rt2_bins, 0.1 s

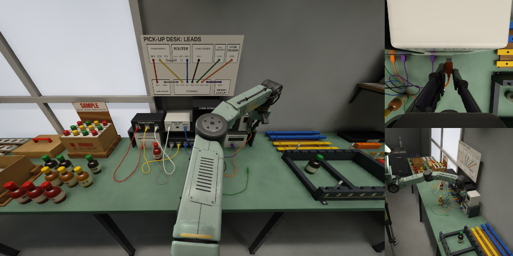R 851 -330 182, 23 0 -97, 1 -100 0, 16. Base. Head 0 33. Camera 245 0 580, 84 0 -54, 0 -100 0

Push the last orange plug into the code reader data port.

0 131 128 128 128 129 129 255 128 128 128 128 128
